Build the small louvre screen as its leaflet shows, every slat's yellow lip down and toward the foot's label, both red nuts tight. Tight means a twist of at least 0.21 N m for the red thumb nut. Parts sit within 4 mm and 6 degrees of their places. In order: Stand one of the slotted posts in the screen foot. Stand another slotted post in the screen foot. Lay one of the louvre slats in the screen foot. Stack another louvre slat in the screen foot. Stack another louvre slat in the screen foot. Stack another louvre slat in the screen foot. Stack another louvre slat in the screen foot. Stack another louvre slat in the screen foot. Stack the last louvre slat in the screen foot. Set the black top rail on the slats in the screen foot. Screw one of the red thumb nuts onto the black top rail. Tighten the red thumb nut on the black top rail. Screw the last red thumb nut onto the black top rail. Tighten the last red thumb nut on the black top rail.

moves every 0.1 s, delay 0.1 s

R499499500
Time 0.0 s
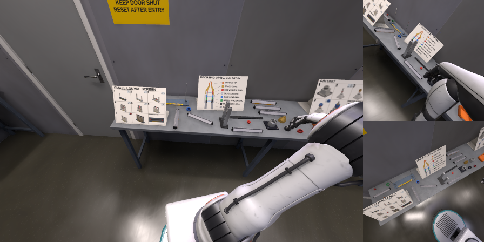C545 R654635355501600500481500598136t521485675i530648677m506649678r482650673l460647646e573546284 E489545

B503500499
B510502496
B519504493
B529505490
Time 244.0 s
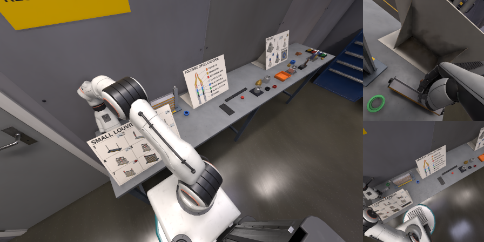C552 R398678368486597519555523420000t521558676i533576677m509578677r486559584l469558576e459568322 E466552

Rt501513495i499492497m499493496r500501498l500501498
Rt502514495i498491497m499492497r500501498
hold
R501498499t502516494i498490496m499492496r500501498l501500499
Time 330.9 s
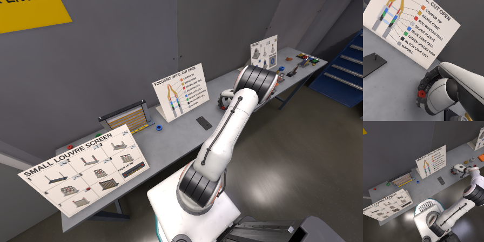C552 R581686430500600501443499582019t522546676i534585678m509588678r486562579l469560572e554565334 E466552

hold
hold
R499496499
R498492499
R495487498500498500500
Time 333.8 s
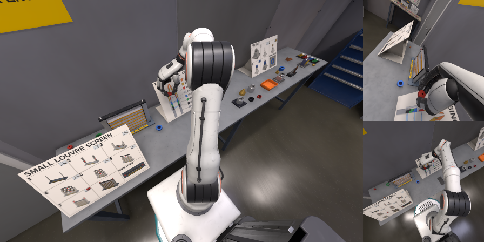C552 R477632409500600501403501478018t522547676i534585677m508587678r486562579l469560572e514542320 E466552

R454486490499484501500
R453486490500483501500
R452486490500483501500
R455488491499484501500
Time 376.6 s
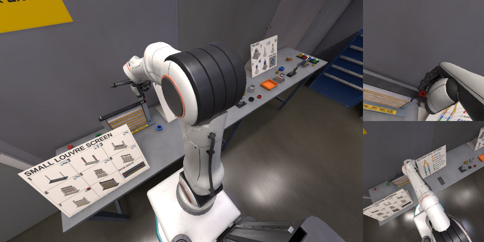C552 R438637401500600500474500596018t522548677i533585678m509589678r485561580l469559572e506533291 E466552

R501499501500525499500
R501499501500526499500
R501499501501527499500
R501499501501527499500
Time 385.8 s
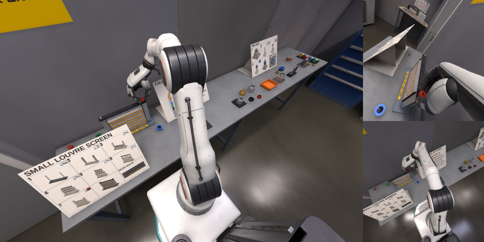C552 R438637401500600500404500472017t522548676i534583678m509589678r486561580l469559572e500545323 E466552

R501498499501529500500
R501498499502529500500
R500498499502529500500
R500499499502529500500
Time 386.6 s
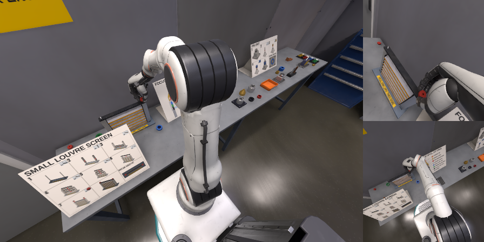C552 R438637401500600500418500557017t522548676i534583678m509589678r486561580l469559572e506534299 E466552

R501499500501521499500
R501499500501518499500
R501499500501517499500
R501499500500517499500
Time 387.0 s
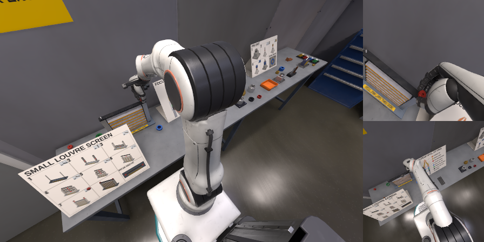C552 R438637401500600500440500580017t522548676i534584678m509589678r486561580l469559572e507533294 E466552

R501499500500518500500
R501499500500518500500
R500499500500518499500
R501499500500520499500
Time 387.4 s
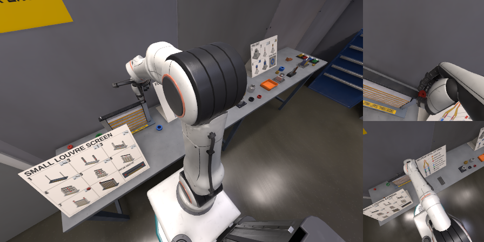C552 R438637401500600500463500593017t522548676i534583678m509589678r486561580l469559572e507533292 E466552

R501499500501522499500
R501499500501524499500
R501499500500527499500
R500499500500529499500
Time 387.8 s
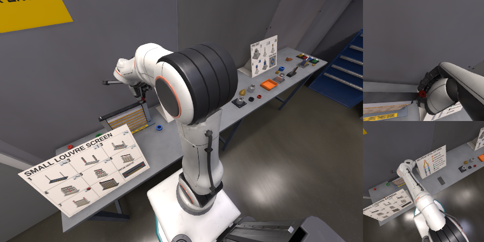C552 R438637401500600500503500600017t522548676i534583678m509589678r486561580l469559572e503534293 E466552

R500499500500529499500t502516495
R501499500500529499500
R501499500500528499500
R501499500499529500500
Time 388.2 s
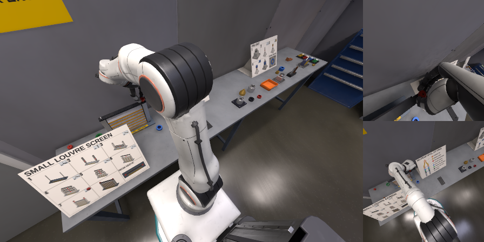C552 R438637401500600501542499591017t522548676i534583678m509589678r486561580l469559572e497535298 E466552

R501499500499528500500
R501499500499525499500
R501499499499520499500
R501499499499515499500
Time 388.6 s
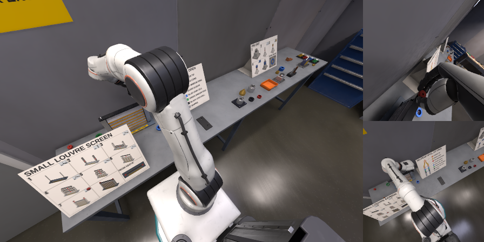C552 R439637401501600500577500564017t522548676i534583678m509589678r486561580l469559572e486541306 E466552

R501499499499510500500
R501499499500505500500
hold
R501499499
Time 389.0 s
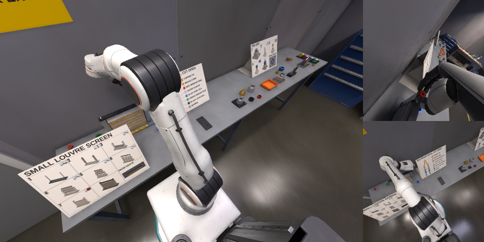C552 R438637401501600500583499556017t522548676i534583678m509589678r486561580l469559572e483543309 E466552

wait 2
Rt501508498i499496499m499495498
Rt500499500i500499500m500499500
Ri500501500m500501500
Rt500499500i500501500m500501500
Rt500498500i500502500m500502500
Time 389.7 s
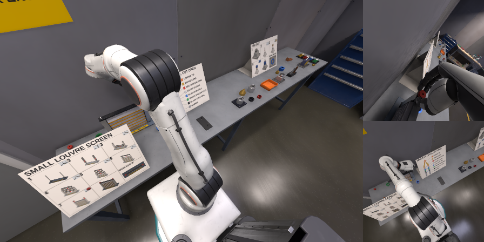C552 R438637401501600500582499557021t522546676i535585678m509591679r486561580l469559572e483543309 E466552

Rt500497500i500503500m500503500
Rt500494500i500509499m500506499r500500504l501497503
Ri499508499m500504499r500498505l500498504
Rt499496500i499505500m500500499r500497510l501498508
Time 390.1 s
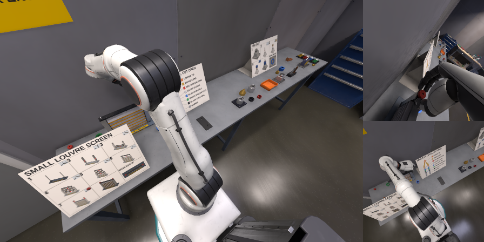C552 R438637401501600500582499557031t522541676i535592678m509596678r486560582l469558574e483543309 E466552

Rm500498500l501499506
R501499500500499500500r500500505l500500502
R501499499500497500500r500500503l500500502
R501499499500493500500r500500503l501499503
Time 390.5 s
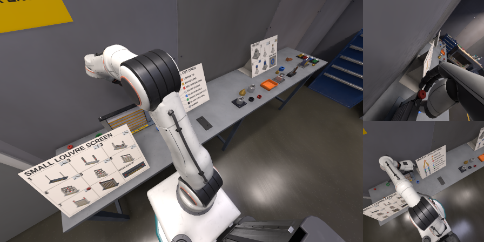C552 R438637401501600500582499558034t521539676i534595678m509594678r486558591l469557580e484543309 E466552

R501499499500488500500l501499504
R502499499500482501500r500499501
R502498498500477501500
R502498498500473500500
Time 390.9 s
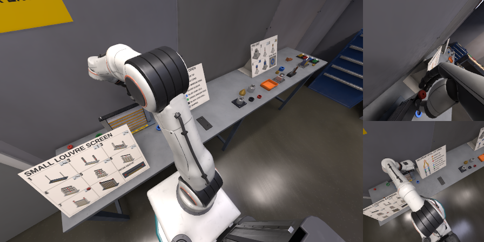C552 R439637401501600499567500574034t521539676i534595678m509594678r486557593l470555584e487540305 E466552

R501499499500469500500
R502499499501469501500
R503498498501468501500
R503498498500467501500
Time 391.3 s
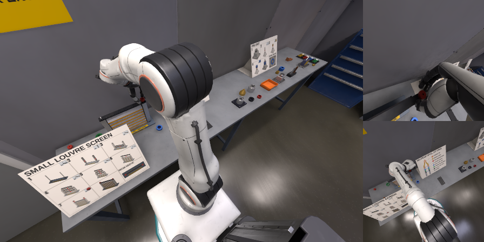C552 R438637401502600500520500598034t521539676i534595678m509594678r486557593l470555585e499535296 E466552

R503498498500467502500
R502498499500470502500
R502498499501475501500
R502498500501479501500
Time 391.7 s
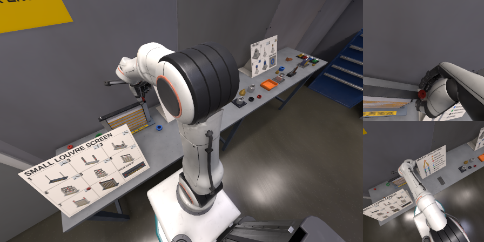C552 R438637401502600500479501598034t521539676i534594678m509594678r486557593l470555585e504533292 E466552

R502499499500481502500
R502498500500482502500
R502498500500482501500
R501499500500483501500
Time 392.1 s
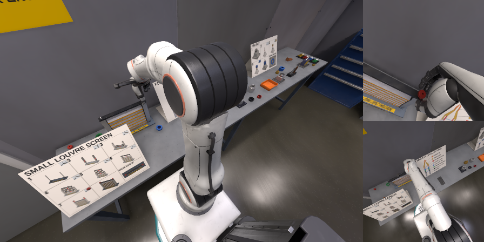C552 R439637401502600501449500586034t521539676i534594678m509594678r486557593l470555585e507533292 E466552

R501499500500482501500
R502499500499481501500
R501499499499481501500
R501500499499480501500
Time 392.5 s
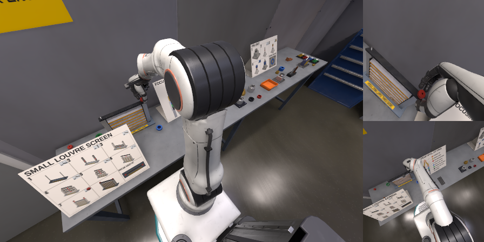C552 R439637401501600501426500568034t521539676i534594678m509594678r486557593l470555585e507533295 E466552

R501498500500477501500
R501499500499474501500
R501499501499472501500
R502500501499469501500
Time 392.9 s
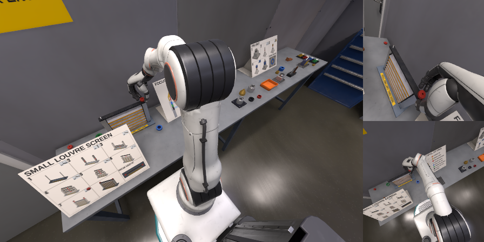C552 R438637401501600502406500535034t521539676i534594678m509594678r486557593l470555585e505535303 E466552

R503500500499467501500
R503499500498467500500
R501499500498467500500
R501500501498468500500
